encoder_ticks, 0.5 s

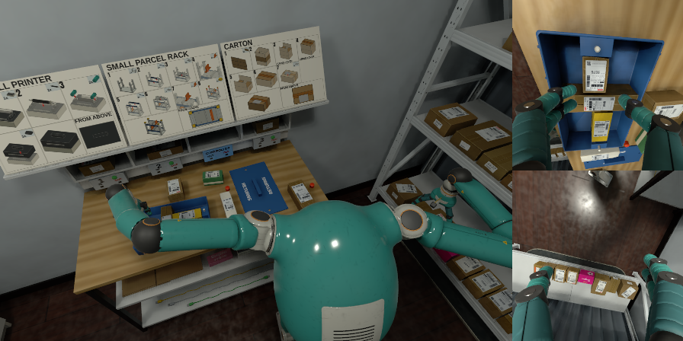R joints -42 64 66 130 -91 93 158, 199 -520 71, 0 0 -100, 87 50 0, 126, tips 0 -75 146, 12 74 147, -12 74 147. L joints 88 131 -94 84 -49 69 -28, 290 670 115, 13 -14 -98, 98 14 11, 60, tips 0 39 145, 12 -38 146, -12 -38 146. Torso joints 387. Base. Camera -365 265 1084, 67 -5 -74, -11 -99 -3
1569,2775,2800,3526,1015,3106,3843,126,0,-75,146,12,74,147,-12,74,147,3054,3540,980,3008,1490,2833,1730,60,0,39,145,12,-38,146,-12,-38,146,387,0,0,2048

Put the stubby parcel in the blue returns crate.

1569,2775,2800,3526,1015,3106,3843,126,0,-75,146,12,74,147,-12,74,147,3041,3538,1026,3053,1428,2823,1725,90,0,54,145,12,-53,147,-12,-53,146,387,0,0,2048
